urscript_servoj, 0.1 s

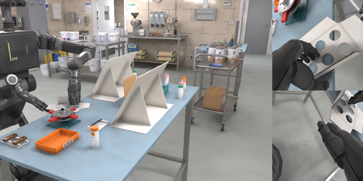R joints 30 48 -76 140 -164 75 -133, 232 -87 828, -8 -5 -100, 78 62 -10, 28, tips 55 104 74, 27 143 96, 4 150 106, -18 145 98, -40 124 84. L joints 75 40 -91 108 67 -57 17, 420 78 886, -10 14 -98, -57 80 17, 60, tips 15 -9 125, 21 -84 125, 4 -85 125, -13 -85 122, -27 -87 109. Torso joints 333. Base. Camera 1470 -910 1380, -49 82 -30, 86 52 -1
servoj([0.5150, 0.8313, -1.3289, 2.4481, -2.8563, 1.3062, -2.3226]) # right
rq_move(181) # right
set_thumb([0.055, 0.104, 0.074]) # right
set_index([0.027, 0.143, 0.096]) # right
set_middle([0.004, 0.150, 0.106]) # right
set_ring([-0.018, 0.145, 0.098]) # right
set_little([-0.040, 0.124, 0.084]) # right
servoj([1.3029, 0.6909, -1.5924, 1.8823, 1.1632, -0.9931, 0.3025]) # left
rq_move(94) # left
set_thumb([0.015, -0.009, 0.125]) # left
set_index([0.021, -0.084, 0.125]) # left
set_middle([0.004, -0.085, 0.125]) # left
set_ring([-0.013, -0.085, 0.122]) # left
set_little([-0.027, -0.087, 0.109]) # left
set_torso([0.333])
set_base([0.000, 0.000, 0.0000])

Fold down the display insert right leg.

servoj([0.5145, 0.8318, -1.3282, 2.4481, -2.8555, 1.3054, -2.3237]) # right
rq_move(182) # right
set_middle([0.004, 0.153, 0.102]) # right
set_ring([-0.018, 0.145, 0.097]) # right
set_little([-0.041, 0.125, 0.084]) # right
servoj([1.2985, 0.6889, -1.5943, 1.8773, 1.1620, -0.9884, 0.2960]) # left
rq_move(95) # left
set_thumb([0.015, -0.009, 0.124]) # left
set_base([0.000, 0.000, 0.0001])
